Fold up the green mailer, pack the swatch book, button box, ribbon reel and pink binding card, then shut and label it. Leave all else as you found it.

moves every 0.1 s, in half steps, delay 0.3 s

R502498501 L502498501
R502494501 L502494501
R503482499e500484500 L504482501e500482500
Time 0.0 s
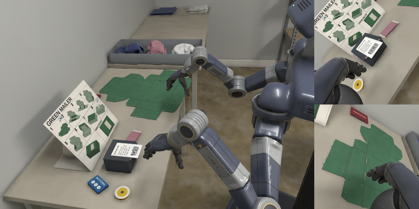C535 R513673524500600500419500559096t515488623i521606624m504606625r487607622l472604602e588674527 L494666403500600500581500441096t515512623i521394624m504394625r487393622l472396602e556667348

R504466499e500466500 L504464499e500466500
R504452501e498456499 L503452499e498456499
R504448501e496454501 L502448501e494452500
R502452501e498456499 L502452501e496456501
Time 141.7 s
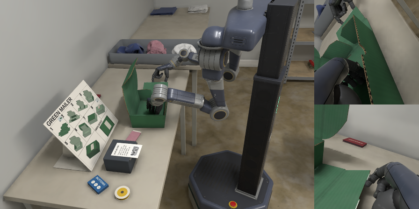C535 R486700600467584457406468510035t515513624i516581625m506544574r490540566l478539559e595685590 L482704519477597501504502400060t515491625i521415626m504415625r487415622l472412610e558685498

R490486492484516480500
R488470485485504476500i499499500
R489456477484490471500t503501501i499500500 Lt511492500
R488454473487480470500
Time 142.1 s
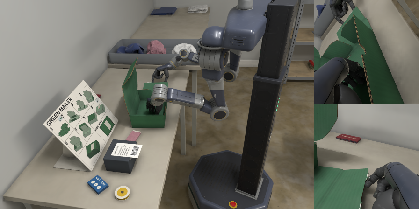C535 R486699599471582451405483526035t513512624i516580625m506544574r490540566l478539559e593685591 L482704519477597501504502400060t515490625i521415626m504415625r487415622l472412610e558685498

R489456471491476476500t503502501 Li503491499
R498464474494474494500
R511474479496472511500t502501500 Lt511493499
R516480482497474520500
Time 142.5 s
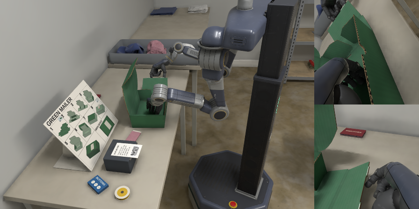C535 R485689593495581441401504515034t515513625i515580625m506544574r490540566l478539559e581679602 L482704519477597501505502400060t515490625i521415625m504415625r487415622l472412610e558685498

R515480482497474522500t499499499
R512482483499474521500 L499530504t511493500i503491501
R508488484499474521500
R506492483501474522500
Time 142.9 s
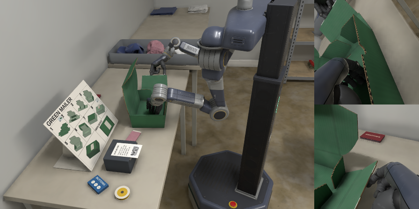C535 R488684588497579439401492494033t516514625i515581625m506544574r490540566l478539559e582679603 L482704519477597500504501400061t515491624i521415624m504415625r487415622l472412610e558685498

R504494482503474522500i500499500 Lt511493501
R502494482503474522500
R501494484501474522500e497496509 Lt511494501
R501496484501474522500
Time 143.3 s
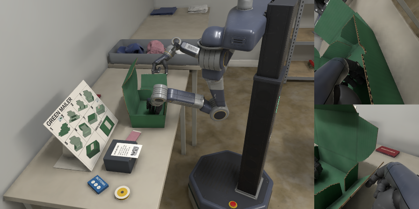C535 R490681585496579439406476474034t515513624i515581625m506544574r490540566l478539559e582679603 L482704519477597501504502400060t515491624i521415625m504415625r487415622l472412610e558685498

R501496484502476520500
R499496489502486511500
hold
Ri501501500 Li503490500
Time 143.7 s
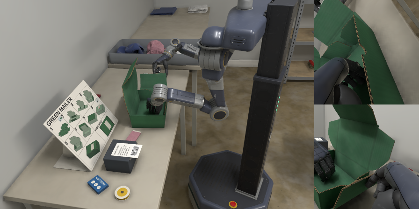C535 R490680581494580440419461457034t515513624i515580625m506544574r490540566l478539559e580678604 L482704519477597501504502400060t515491625i521416625m504415625r487415622l472412610e558686497

R498502499 Lt510495500
hold
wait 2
R499502497 Li503489500
Ri500501500
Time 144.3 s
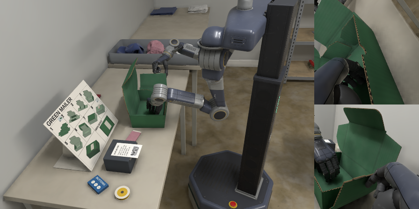C535 R491680581494580440420461455034t515513624i515580625m506544574r490540566l478539559e580678604 L482704519477597501504502400060t515491624i521415625m504415625r487415622l472412610e558686498

hold
Lt510496500
hold
Rm500500501
Rt500494501i501508501m499501511r500499505l501500501
Rt500485501i502513501m498511532r499502527l501498514
Rt500479500i503518500m498541546r497529551l499510538
Rt500482498i503516499m499554537r498557547l493542546
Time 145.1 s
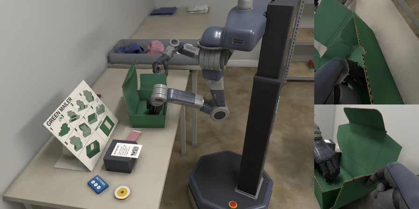C535 R491680580494580440420461455040t515509625i516584626m506544583r490539570l479538561e580678604 L482704519477597501504502400060t515491624i521415626m504415625r487415622l472412610e558686498

Rm500543515r499555524l492562526 Lt510497500i504488499
Ri503508498m500523501r500533504l495548503
Ri503507498m500511499r500515498l499525493
Ri504507498r500510498l500510496 Lt510497501
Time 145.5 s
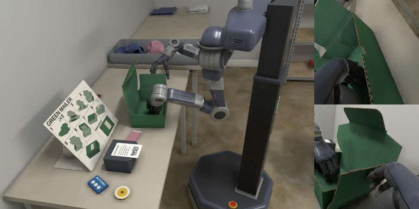C535 R491680580494580440420461455096t515488623i518601626m504598626r488594623l472589609e580678604 L482704519477597501504502400061t515491624i521415625m504415625r487415622l472412610e558686498

Ri503505498m500503500r500506499
R496502499499496502500t500509501i501497501m500495500r500495500l501498501
R494502494501486511500t500516501i499488501m500489499r500488500l501491504
R492502487501476517500t500514501i499488501m500489500r500488500l500490505
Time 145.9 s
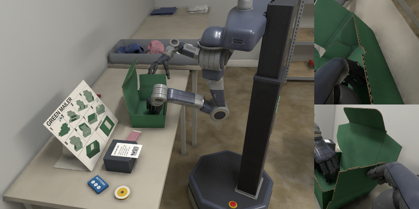C535 R491680580494580440420460455096t515489623i522606624m504606626r488606622l472603603e580678604 L482704519477597500505502400061t515491624i521415625m504415625r487415622l472412610e558686498

R489500484502474520500t500505500i500490499m500488500r500490500l500495502 Lt510498501
R487498483501474522500t500503500i501497499m500495500r500495500l500497501
R489500482501472522500i501497500m500496500r500496500
R489500482502472520500t500507500m499500500
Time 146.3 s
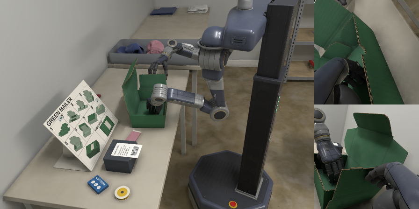C535 R489679578494580440435451442072t515503624i520590625m504591625r488591622l473592608e577676606 L482704519477597500505501400061t515491625i521415625m504415625r487415622l472412610e558686498

R487500481502472520500t500511500i500496501m500498500r500499500 Li503488500
R486498478501474522500t500499500i500499500 Lt509498500
R484496471502474520500i500501500
R484496465502474520500
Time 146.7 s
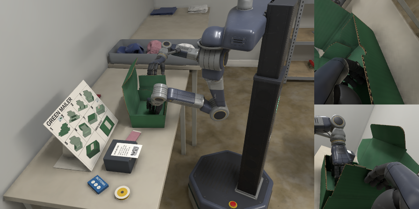C535 R487679574494579439455444431063t515510625i521587626m504589625r488589622l473590609e570672607 L482704519477597500505501400061t515491625i521415625m504415625r487415622l472412610e558686498

R483500463502476518500i500503500
R485502463501480515500i500503500
R489506465502486511500 Lt510498500
R491510465504490508500i501504499
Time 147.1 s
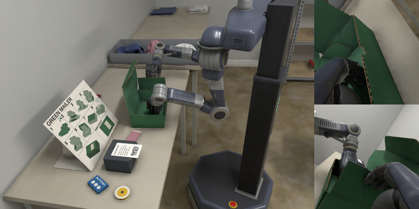C535 R484678566494579439481439423067t515506624i521586626m504588625r488589622l473590609e562668607 L482704519477597501504502400061t515491625i521414625m504415625r487415622l472412610e558686498

R491514465504492506500
R492518468i501505499
R494522475504498499500i500503500
R496526480506500500500i500500501m500502501
